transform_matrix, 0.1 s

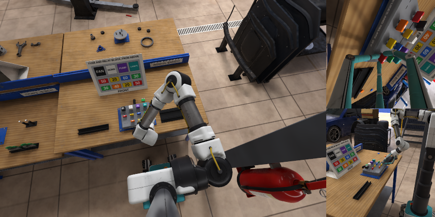R 439 36 68, 67 4 -74, 75 -1 67, 20, tips 0 -11 196, 18 4 198, -19 5 198. Base. Camera 35 -14 1140, 40 -7 -91, -18 -98 0
matrix: -0.019 0.745 0.666 0.439 0.999 -0.008 0.037 0.036 0.033 0.667 -0.745 0.068; gripper: 0.020; thumb: 0.000 -0.011 0.196; index: 0.018 0.004 0.198; middle: -0.019 0.005 0.198
base: 0.000 0.000 0.000

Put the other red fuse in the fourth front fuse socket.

matrix: -0.020 0.747 0.665 0.437 0.999 -0.008 0.038 0.036 0.034 0.665 -0.746 0.063; gripper: 0.009; thumb: 0.000 -0.016 0.197; index: 0.009 0.005 0.196; middle: -0.010 0.006 0.196
